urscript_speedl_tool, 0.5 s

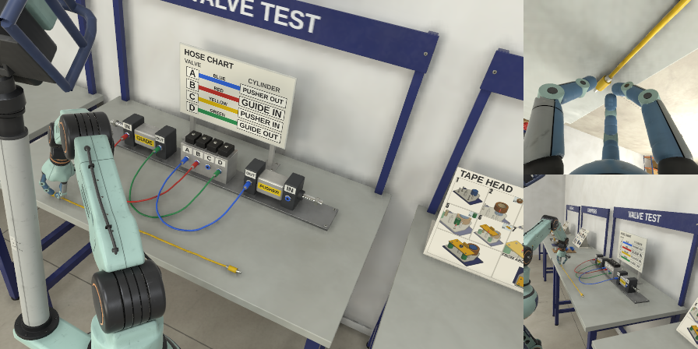R -570 996 1134, -27 96 10, -28 2 -96, 19, tips 0 -31 147, 8 5 147, -10 6 147. Base. Camera 1032, 6 60 80, 99 -11 0

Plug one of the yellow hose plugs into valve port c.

speedl(in_tool([-0.003, 0.004, 0.013, 0.00, 0.00, -0.01]), a=5)
rq_move(221)
set_thumb([0.000, 0.000, 0.000])
set_index([0.000, 0.000, 0.000])
set_middle([0.000, 0.000, 0.000])
set_base([0.000, 0.000, 0.000])
